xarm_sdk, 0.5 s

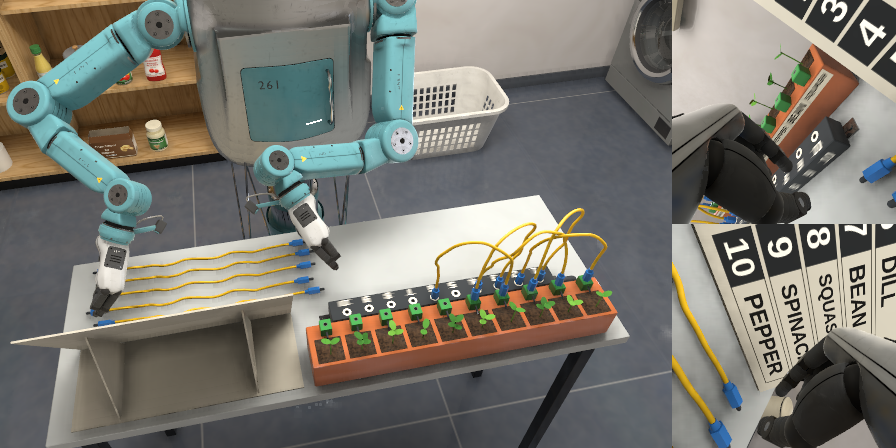R 456 -445 68, 3 -58 -82, 100 2 3, 14, tips 15 26 124, 15 67 125, 7 43 74. L 460 21 90, 11 39 -91, -95 -22 -21, 14, tips 15 -26 124, 15 -67 125, 7 -43 74. Base. Camera 1203 -108 987, -68 13 -72, 20 98 -1
right.set_servo_cartesian([456.0, -445.1, 68.1, 178.2, 35.2, 90.4])
right.set_gripper_position(122)
right.move_thumb(14.5, 26.4, 124.4)
right.move_index(15.0, 67.3, 125.3)
right.move_middle(6.5, 43.1, 73.7)
left.set_servo_cartesian([460.2, 21.4, 89.9, -167.0, 20.1, -72.3])
left.set_gripper_position(123)
left.move_thumb(15.1, -26.4, 124.1)
left.move_index(15.4, -67.4, 125.2)
left.move_middle(6.6, -43.3, 73.7)
base.move(0.0, 0.0, 0.0)

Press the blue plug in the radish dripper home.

right.set_servo_cartesian([455.9, -445.1, 68.0, 178.2, 35.2, 90.4])
right.move_thumb(14.7, 26.5, 124.4)
right.move_index(14.9, 67.3, 125.1)
right.move_middle(6.5, 43.2, 74.0)
left.set_servo_cartesian([461.8, 70.3, 105.2, -160.9, 4.6, -58.3])
left.set_gripper_position(124)
left.move_thumb(14.5, -25.8, 124.2)
left.move_index(15.0, -68.0, 124.4)
base.move(0.0, 0.1, 0.0)
